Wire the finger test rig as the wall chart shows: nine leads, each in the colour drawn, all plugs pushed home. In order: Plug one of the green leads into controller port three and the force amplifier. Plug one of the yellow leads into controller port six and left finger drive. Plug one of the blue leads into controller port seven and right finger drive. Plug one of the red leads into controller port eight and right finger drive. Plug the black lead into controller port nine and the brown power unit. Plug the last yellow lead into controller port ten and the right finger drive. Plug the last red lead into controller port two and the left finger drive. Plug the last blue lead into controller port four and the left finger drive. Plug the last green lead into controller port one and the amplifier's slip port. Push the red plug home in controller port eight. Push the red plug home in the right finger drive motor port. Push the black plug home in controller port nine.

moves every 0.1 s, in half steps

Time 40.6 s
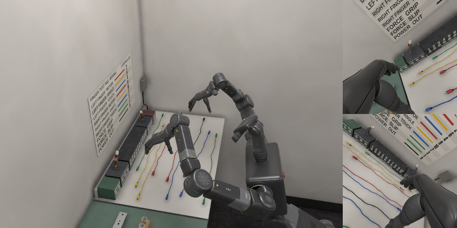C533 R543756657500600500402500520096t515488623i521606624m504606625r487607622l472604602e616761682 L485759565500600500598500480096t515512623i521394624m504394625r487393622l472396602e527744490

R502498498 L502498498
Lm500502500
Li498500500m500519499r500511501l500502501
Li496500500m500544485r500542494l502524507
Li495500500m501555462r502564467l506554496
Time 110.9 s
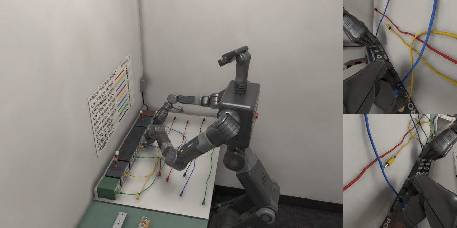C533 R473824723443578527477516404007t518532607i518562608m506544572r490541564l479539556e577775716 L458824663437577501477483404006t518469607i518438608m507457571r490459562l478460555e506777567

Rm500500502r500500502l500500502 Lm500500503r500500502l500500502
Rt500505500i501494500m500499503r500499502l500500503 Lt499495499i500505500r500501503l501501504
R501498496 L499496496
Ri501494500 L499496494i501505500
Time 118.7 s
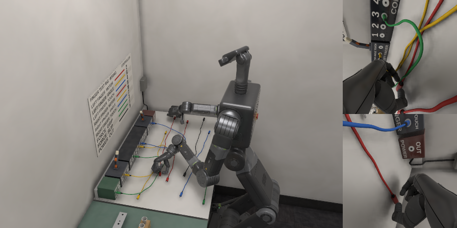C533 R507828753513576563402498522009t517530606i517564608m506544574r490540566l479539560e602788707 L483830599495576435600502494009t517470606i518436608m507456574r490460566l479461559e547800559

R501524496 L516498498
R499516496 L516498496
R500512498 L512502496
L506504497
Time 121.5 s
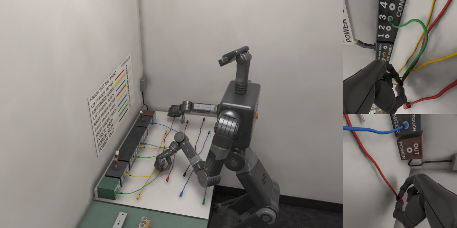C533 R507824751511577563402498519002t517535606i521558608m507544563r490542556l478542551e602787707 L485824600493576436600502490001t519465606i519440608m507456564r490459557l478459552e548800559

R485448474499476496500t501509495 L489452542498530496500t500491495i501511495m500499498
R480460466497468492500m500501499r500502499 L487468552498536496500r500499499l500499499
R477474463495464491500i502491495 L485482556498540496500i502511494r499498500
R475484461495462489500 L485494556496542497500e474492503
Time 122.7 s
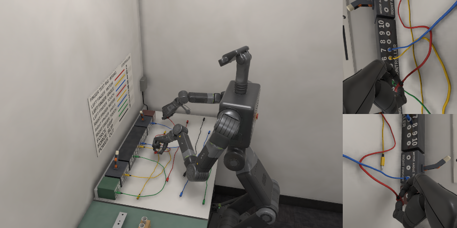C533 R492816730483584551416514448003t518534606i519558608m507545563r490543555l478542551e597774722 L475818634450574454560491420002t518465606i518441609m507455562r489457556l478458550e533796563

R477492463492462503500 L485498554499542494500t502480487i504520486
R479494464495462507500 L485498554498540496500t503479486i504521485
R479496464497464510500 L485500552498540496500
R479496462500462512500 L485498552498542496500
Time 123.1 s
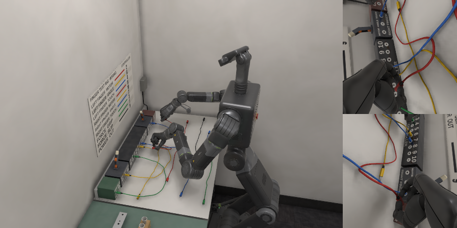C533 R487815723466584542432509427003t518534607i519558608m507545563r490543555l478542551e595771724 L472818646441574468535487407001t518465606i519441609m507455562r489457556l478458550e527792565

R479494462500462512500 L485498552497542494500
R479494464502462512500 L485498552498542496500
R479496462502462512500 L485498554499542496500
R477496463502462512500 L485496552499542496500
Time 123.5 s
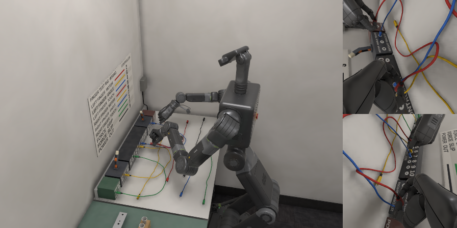C533 R482814716450581531453504412003t518534607i519558608m507545563r490543555l478542551e593771724 L468818658436576484507485401001t518465606i519441609m507455562r489457556l478458550e519788567

R475496465501462508500t502519488i503482488 L481498553497542494500
R474502467503464506500i504482487 L479502553497540494500
R470506474501470504500t502516490i503485490m500500499 L476508545498534496500
R472514483500480502500t501511493i501489493l500501499 L476516533500524498500
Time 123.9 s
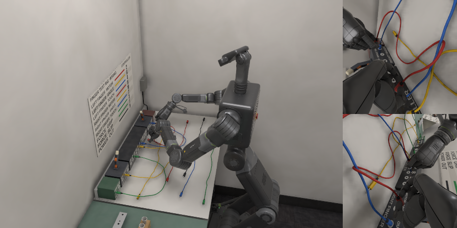C533 R476815710441579519473503404003t518534607i518558608m507545563r490543555l478542551e586772722 L463820669436577498481482403001t518465606i519441609m507455562r489457556l478458550e512781573

R479512491500488500500t501510495i502491495 L478516519500514498500
R487510496 L487512508
R496504499l500499501 L496504501502502500500t503481488i504519486
Lt502485491i503516490r500500499
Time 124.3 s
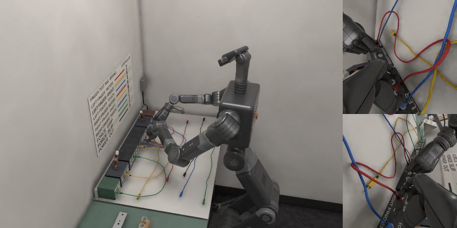C533 R474818709441579517477504403003t518534607i519558608m507545562r490544555l478542550e581772720 L461822671437578501477483404002t518465606i518441609m507455562r489457556l478458550e510779575

Lt502490494i502511493m500499499
Lt501490495i502511494m500499500
R500498498 L500498498
Lm500500501
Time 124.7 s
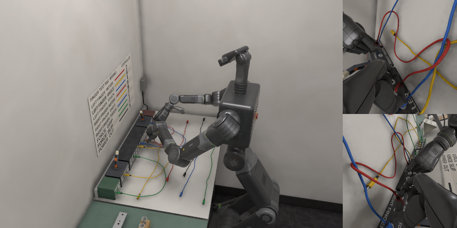C533 R474818709441579517477504403003t518534607i519558608m507545562r490544555l478542551e581772720 L461822671437578501477483404002t518465607i518441609m507454562r490457555l478458550e510779575

L498498500499500494500
L496500501496500488500
L492500501495500478500
L490502501495500474500
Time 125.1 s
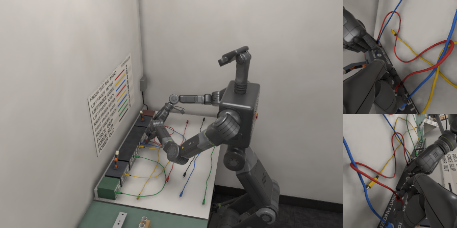C533 R474818709441579517477504403003t518534607i519558608m507545562r490544555l478542551e581772720 L460823671445584499475483405002t518465607i518441609m507454562r490457555l478458550e509776577

L492498501495500478500
L498498500496500488500
L496496499
L494498499
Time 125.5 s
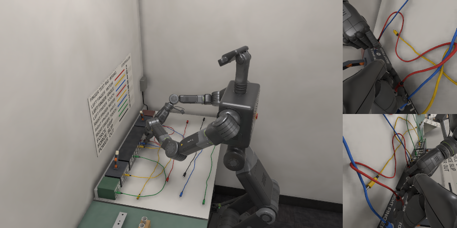C533 R473818709441579517477504403003t518534607i519558608m507545562r490544555l478542551e581772720 L459823672452587497474483405002t518465607i518441609m507454562r490457555l478458550e507773581

L492498499
L494498499
L496496501
L496496499t501488493i503512492l500500501
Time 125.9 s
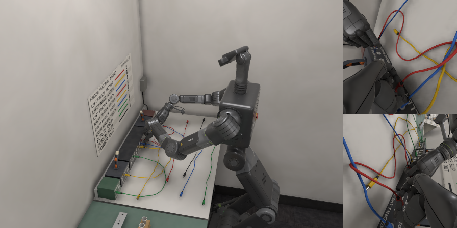C533 R474818709441579517477504403003t518534607i519558608m507545562r490544555l478542551e581772720 L458823672452587497474483405002t519465607i518441609m507454562r490457555l478458550e507772582

Lt501485492i503514491
Lt501483490i503516489
L500498500t501482489i502517489
Lt502480487i503519487
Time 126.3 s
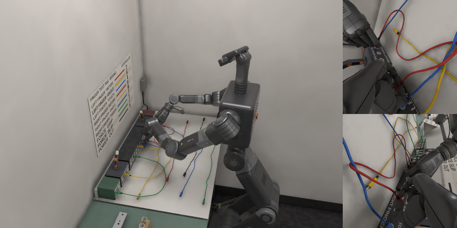C533 R474818709441579517477504403003t518534607i519558608m507545562r490544555l478542551e581772720 L458823672452587497474483405002t519465607i518442608m507454562r490457555l478458551e506772582

Lt502479486i504520486
hold
hold
hold
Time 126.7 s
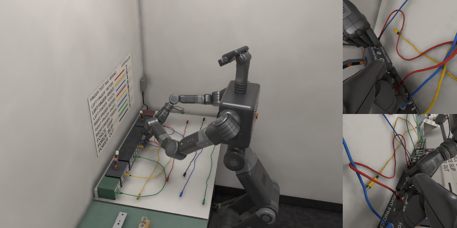C533 R474818709441579517477504403003t518534607i519558608m507545562r490544555l478542551e581772720 L458823672452587497474483405002t519465607i519442608m507454562r490457555l478458551e506772582

L498498496502500504500
L494498497503502508500
L490496497504502514500
L487496496504504518500
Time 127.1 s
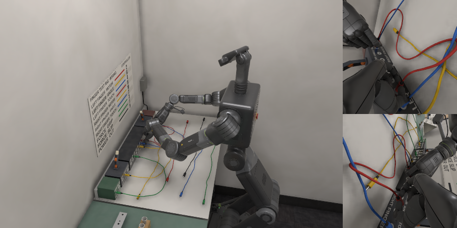C533 R474818709441579517477504403003t518534607i519558608m507545562r490544555l478542551e581772720 L457823672446584500473483405002t520465606i519442608m507454562r490457555l478458551e507773581

L485496496504504518500
L487496496504502514500
L487494496
L487496496501500504500
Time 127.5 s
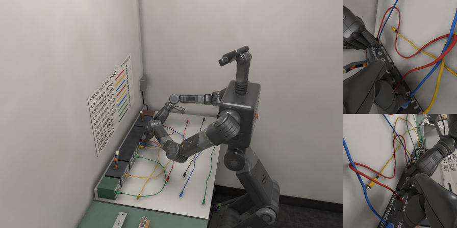C533 R474818709441579517477504403003t518534607i519558608m507545562r490544555l478542551e581772720 L456823672441581502473483405002t521465606i519441608m507454562r490457555l478458551e507775579

hold
hold
L491496495t499484490i503516490
L493496493t499494497i500506497
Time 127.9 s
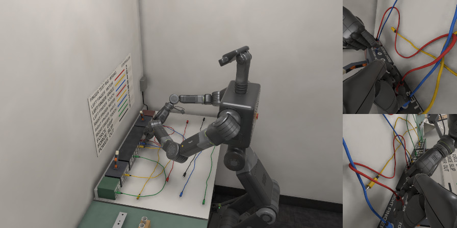C533 R474818709441579517477504403003t518534607i519558608m507545562r490544555l478542551e581772720 L456823672441580502473482406002t521465606i518441608m507454562r490457555l478458551e507775579

L495496493t500501500i501500500
L497496492i501499500
L501496494500498502500t501503500i501498500
L507500495502498502500t500503500i500498500
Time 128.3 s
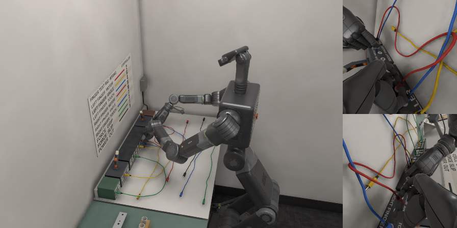C533 R473818709441579517477504403003t518534607i519558608m507545562r490544555l478542551e581772720 L456823672440580502474482405005t521467606i519439608m507454562r490457555l478458551e507775578

L516502496502496504500t500504501i499497500
L522504495503496506500t500503501
L520504495501496506500t501503500i500499500
L514502496t499500500m500501503r500501502l500500501
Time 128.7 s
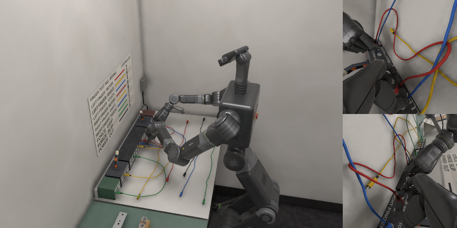C533 R474818709441579517477504403003t518534607i519558608m507545562r490544555l478542551e581772720 L459824671437578501477482404009t521470606i519437608m507454562r490457555l477458551e510778576

hold
L504498499502500502500t499499500m500501503l500500501
Lt498499500i499500500m500501505r500500503l501503503
Lm500500506r500501504l501501503
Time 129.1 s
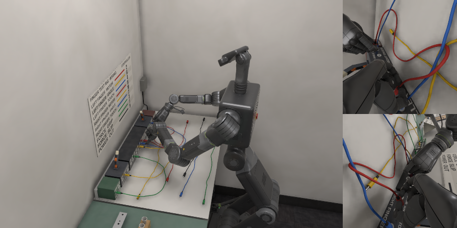C533 R473818709441579517477504403003t518534607i519558608m507545562r490544555l478542551e581772720 L460824671437577501477483404008t519469607i518437608m507456568r490458559l478460553e510779576

Lm500500506r500501503l501502505
Lm500500505r500503504l501501504
Lr500502504l501501504
L501496496l501500502
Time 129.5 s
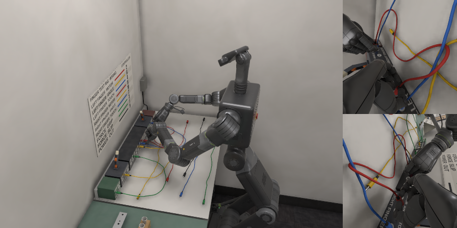C533 R473818709441579517477504403003t518534607i519558608m507545562r490544555l478542551e581772720 L460824671437577501477483404007t518469607i518437608m507456574r490461564l479461558e510779576

Ll500500502
Lr500499502l500500501
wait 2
L499498496t499495500i500506500
hold
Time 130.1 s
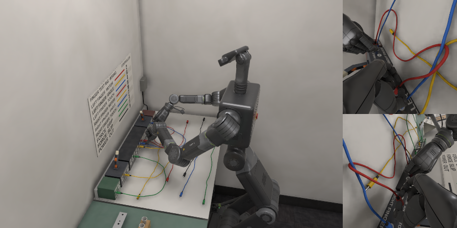C533 R474818709441579517477504403003t518534607i519558608m507545562r490544555l478542551e581772720 L460824671437577501477483404006t518468607i518438609m507456574r490460566l478461560e510779576

Lt500496500i501506500
Li501506500
L500498498i501506499
Lt500503499i500501499
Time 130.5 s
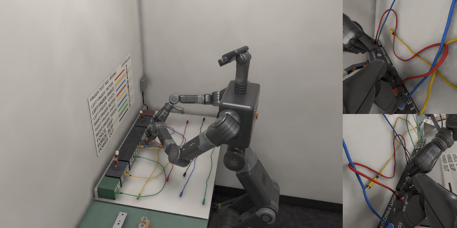C533 R474818709441579517477504403003t518534607i519558608m507545562r490544555l478542551e581772720 L460824671437577501477483404000t518465607i519446609m507456574r490460566l478461560e510779575

L498498500t500499498i500504498m500500499r500500498l501500499
L496496501t500496498m500500497r500500497l501500497
L494496501t500496499
L488496500500500500500i501503499m500500497r500500497l501500497
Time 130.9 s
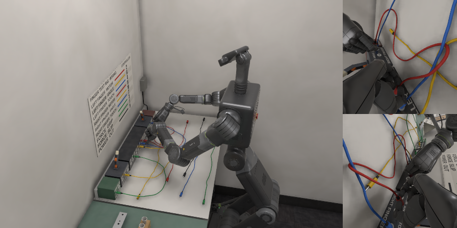C533 R474818709441579517477504403003t518534607i519558608m507545562r490544555l478542551e581772720 L460824671437577501477483404000t518465606i519447608m507456572r490460563l479461557e510779576

L486496500t500496498i501504498m500500497r500500497l501500498
L486494498t500495498m500500497l501500498
Lt499495498i500505498m500500497r500500497l500500498
Lt500494498i501505497m500500497l500500498
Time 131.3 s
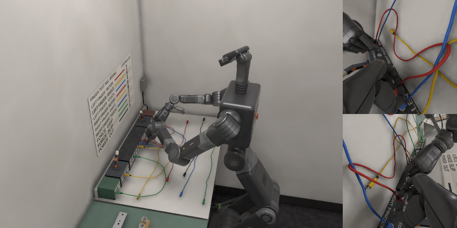C533 R474818709441579517477504403003t518534607i519558608m507545562r490544555l478542551e581772720 L460824672437578502476483404000t519465605i519447607m507456568r490460560l479461555e510778577

Li501506497m500500497r500499497l500500498
Rt502510495l501500500 Lm500500497l500499498
L487498496m500500497r500499498
L485498496t500493498i501507497m500499498r500499499l500499499
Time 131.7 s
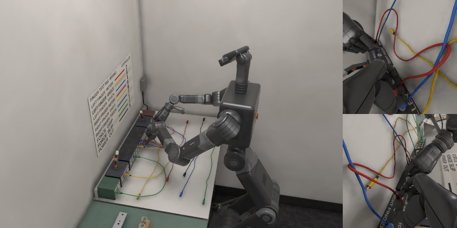C533 R474818709441579517477504403003t518534607i519558608m507545562r490544555l478542551e581772720 L459824672437578502476483404000t519465605i520447607m507456564r490459558l479460552e510778577

L484498498t500492497r500499499l500499499
L482498498l500499499
L478496499r499499499l500499499
L475496497i500507496r499499499
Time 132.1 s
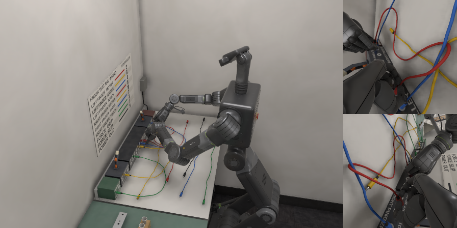C533 R474817709441579517477504403003t518534607i519558608m507545562r490544555l478542551e581772720 L458824672437578502476483404000t519464605i520447607m507455563r490458557l478459551e510778577

L479496497
hold
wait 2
L483494496t500494498i501506497r500499500l500500501
L489494495t499499500i500499499m500501504r500500503l501501503
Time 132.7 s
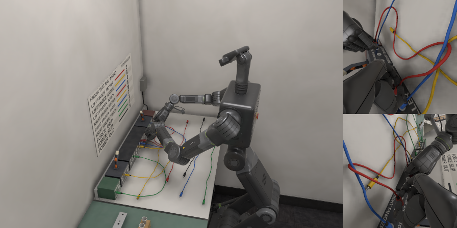C533 R474817709441579517477504403003t518534607i519558608m507545562r490544555l478542551e581772720 L458824672437578502476483404000t519464605i519447607m507455563r490457556l478459551e509777577

L499496494t499505503i499492501m500503507r501502508l501502507
L507496493t499506502i499490501m499501506r500501506l501502505
L513494490t499507502i499490501r500501503
L514490484m500499505r500500502l500500502
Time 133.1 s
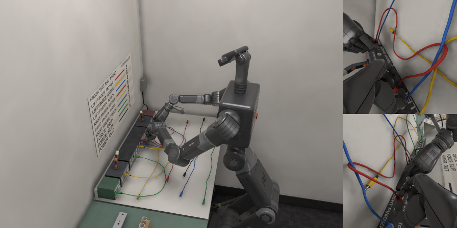C533 R473818709441579517477504403003t518534607i519558608m507545562r490544555l478542551e581772720 L459824671437577501477483404008t518470607i518436608m506457570r490459563l479461557e510778576

R501498492 L515478460t500501500i500499500r500500502
R494500485 L514470440i500501500m500500504r500500502
R482510470 L513470446r500500502l500500501
R473518463 L511476472i500503499
